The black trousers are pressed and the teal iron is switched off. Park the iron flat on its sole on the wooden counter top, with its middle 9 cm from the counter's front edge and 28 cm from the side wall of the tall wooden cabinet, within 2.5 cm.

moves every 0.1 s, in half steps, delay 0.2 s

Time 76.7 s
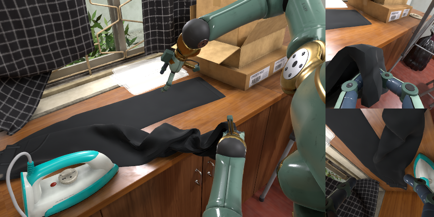C533 R500583413449581530500534406055t500467596i500533596e584525406 L546621397529538588596484476000t500498594i500494599e519602297

R598510545495504514500
R596514544494504513500
R590514542495506511500
R573508535498506511500e433424471
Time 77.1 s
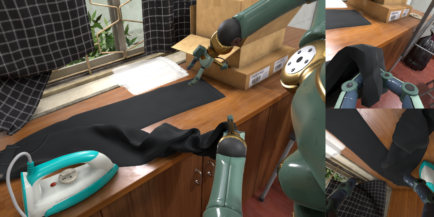C533 R519585422443577529493531405055t500467596i500533596e595518396 L546621397529538588596484476000t500498594i500494599e519602297

R558504528499504509500e431446487
R553504522499502509500e462480498
R566510524498502511500e493504507
R585522525496504512500e503518517
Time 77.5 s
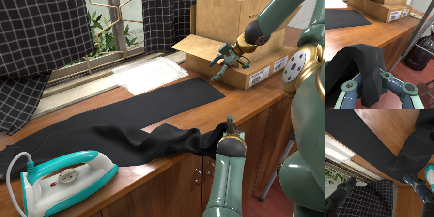C533 R537587432438573529487527405055t500467596i500533596e586504389 L546621397529538588596484476000t500498594i500494599e519602297

R593536513494506515500e520532524
R588550492492508519500e539546524
R576562470494508520500e549556521
R563570454495508518500
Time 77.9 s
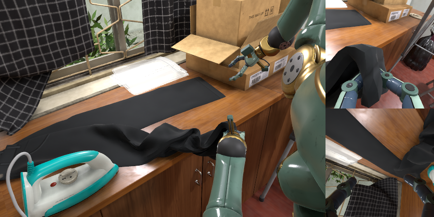C533 R553592436433568529482523404055t500467596i500533596e588508392 L546621397529538588596484476000t500498594i500494599e519602297

R556574444493508517500
R551576440493508517500
R538558451495506514500
R522532471
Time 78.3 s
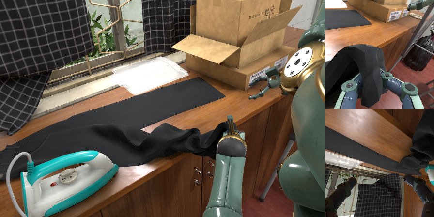C533 R568608427425559531473515405055t500467596i500533596e598521396 L546621397529538588596484476000t500498594i500494599e519602297

R511518481498502503500
R509514484498502503500
R509514487498502503500
R501506491499498504500e453516536
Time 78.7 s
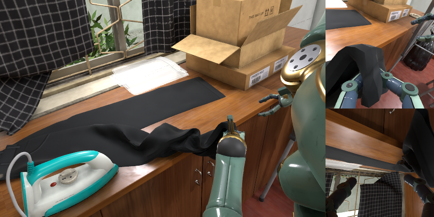C533 R573617419422554531469510406055t500467596i500533596e603532398 L546621397529538588596484476000t500498594i500494599e519602297

R498506492499498504500e390532572
R510520482498504503500e384564570
R518524478498506503500e428568541
R516518480499504504500
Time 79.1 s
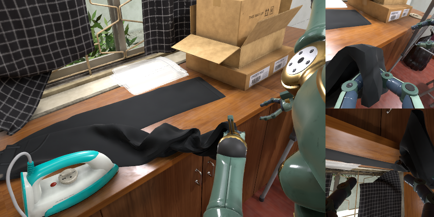C533 R573619418421553530469508405055t500467596i500533596e591535406 L546621397528538588596484476000t500498594i500494599e519602297

R508526467500502507500
R499546446499504509500
R489556434496504509500e470602501
R482554432496504509500e487590491
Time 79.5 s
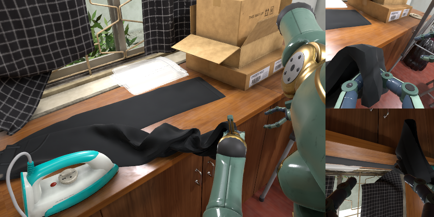C533 R576626411419550533466505406055t500467596i500533596e579556413 L546620397529538588596484476000t500498594i500494599e519602297

R482546434497504508500e500570486
R481538443497504508500e504556483
R487526462e503536488
R496510485
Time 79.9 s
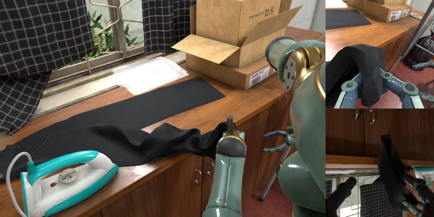C533 R572638397417545534462501407055t500467596i500533596e577573410 L546620397529538588596484476000t500498594i500494599e519602297

hold
hold
hold
hold
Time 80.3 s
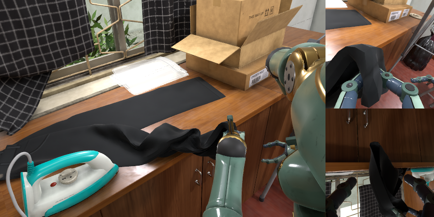C533 R571640394417544534462499408055t500467596i500533596e577574409 L546621397529538588596484476000t500498594i500494599e519602297

hold
R500498500502500501500
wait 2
R477510509
R453524519
R440532524
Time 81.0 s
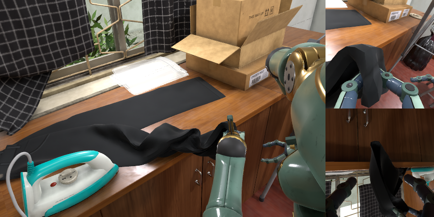C533 R570640394417544534462500408055t500467596i500533596e577574409 L546621397529538588596484476000t500498594i500494599e519602297

R434534525
R438530523
R445524516
R452520510
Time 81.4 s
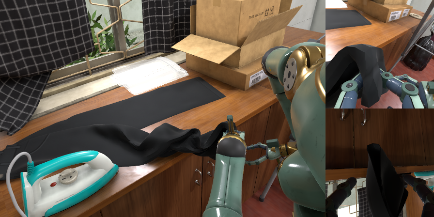C533 R558647400417544534462500408055t500467596i500533596e575574410 L546621397529538588596484476000t500498594i500494599e519602297

R458516508
R477510506
hold
hold
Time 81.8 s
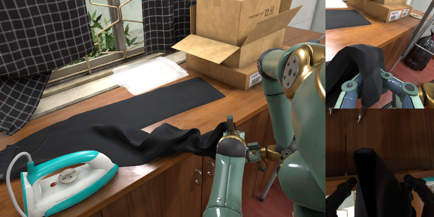C533 R546652403417544534462500408055t500467596i500533596e572575410 L546621397529538588596484476000t500498594i500494599e519602297

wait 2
Rt500503500i500494500
hold
Rt500503500i500494500
Rt500502500i500495500
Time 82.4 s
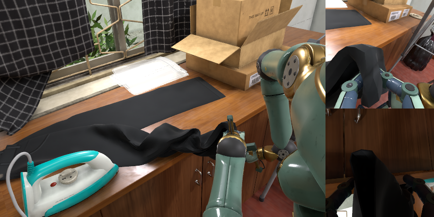C533 R546653403417544534462500408051t500469596i500531596e572575410 L546621397529538588596484476000t500498594i500494599e519602297

Rt500502500i500495500
Rt500502500i500495500
Rt500497500i500495500
Ri500495500
Ri500495500
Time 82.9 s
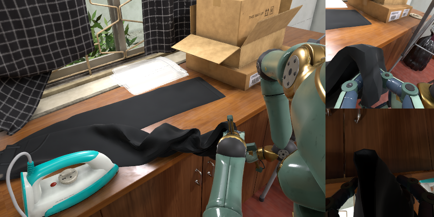C533 R546653403417544534462500408040t500472596i500523596e572575410 L546621397529538588596484476000t500498594i500494599e519602297

Ri500495500
Ri500495500
Ri500496500
Ri500495500
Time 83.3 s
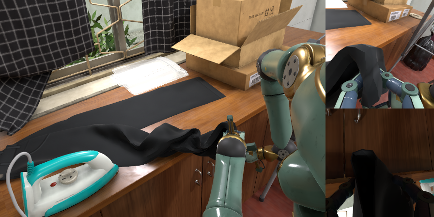C533 R546653403417544534462500408038t500468596i500518597e572575410 L546621397529538588596484476000t500498594i500494599e519602297

Ri500496500
Ri500496500
Ri500495500
hold
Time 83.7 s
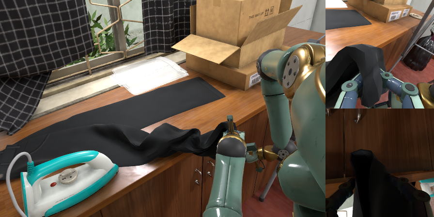C533 R546653403417544534462500408034t500468596i500513597e572575410 L546621397529538588596484476000t500498594i500494599e519602297

Ri500495500
Ri500495500
Ri500495500
Ri500495500
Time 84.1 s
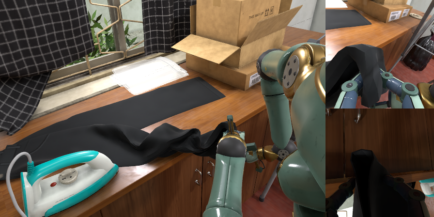C533 R546653403417544534462500408029t500468596i500508597e572575410 L546621397529538588596484476000t500498594i500494599e519602297

Ri500495500
Ri500495500
Ri500495500
Rt500513499i500486492
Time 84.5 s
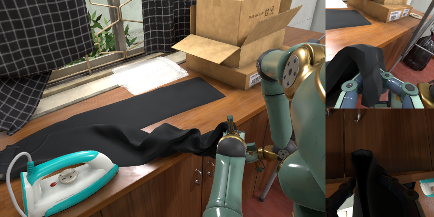C533 R546653403417544534462500408024t500468596i500503597e572575410 L546621397529538588596484476000t500498594i500494599e519602297

Rt500529492i500472473
Rt500538482i500468455
Rt500532481i500473462
Ri500474464
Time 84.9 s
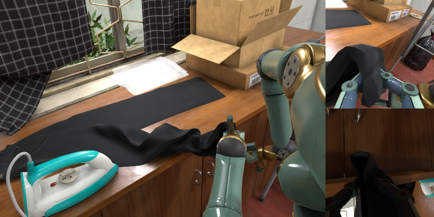C533 R546653403417544534462500408000t500480595i500490591e572575410 L546621397529538588596484476000t500498594i500494599e519602297

hold
hold
R517482514
R532464534
R539450546
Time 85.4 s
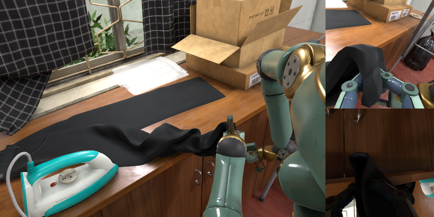C533 R546652404417544534462500408000t500481595i500489590e572575410 L546621397529538588596484476000t500498594i500494599e519602297

R538442550498502499500
R524434550496510495500
R507428546495520489500
R497430539494522488500
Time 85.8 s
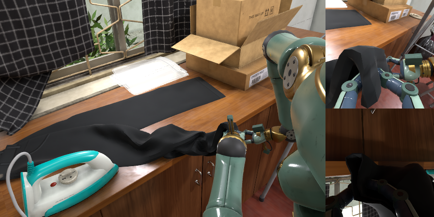C533 R554641414418545535460500408000t500481595i500489590e575564412 L546621397529538588596484476000t500498594i500494599e519602297

R493442532494520491500
R495466518
hold
R503496499501500498500
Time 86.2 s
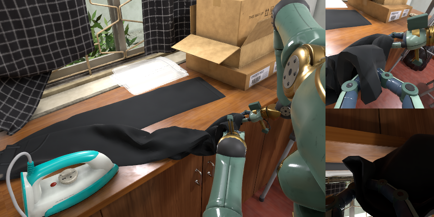C533 R553628423428553545447499415000t500481595i500489590e577544412 L546620397529538588596484476000t500498594i500494599e519602297

hold
R501500498500500500500
R501500498 Lt500476476i500542446
Lt500487488i500537465
Lt500510502i500519488
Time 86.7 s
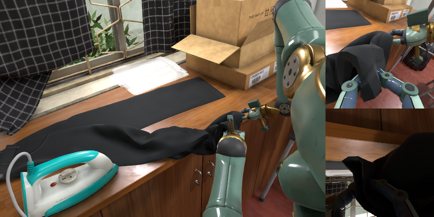C533 R553627423429553545446500416000t500481595i500489590e578542412 L546621397529538588596484476000t500498594i500494599e519602297

Lt500536503i500490499
Lt500540502i500464497
Lt500536498i500457497
Lt500513498i500473498
Lt500501500i500491499
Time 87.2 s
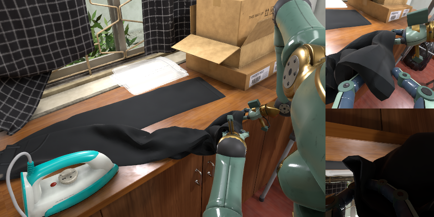C533 R553627423428553545446500416000t500481595i500489590e578542412 L546621397529538588596484476030t500528598i500487598e519602297

Lt500496501
hold
R502498501 Li500501500
R503492524500504500500
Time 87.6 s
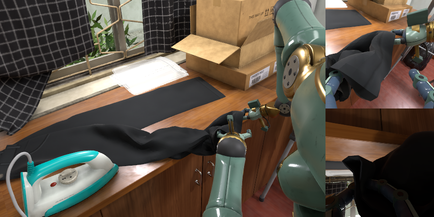C533 R553627423428553545446500416000t500481595i500489590e578542412 L546621397529538588596484476067t500539596i500461597e519602297

R506486548498508499500
R506482565498510496500e510474492
R505478574498512496500 L502498494
R507478578498514496500 L496490478
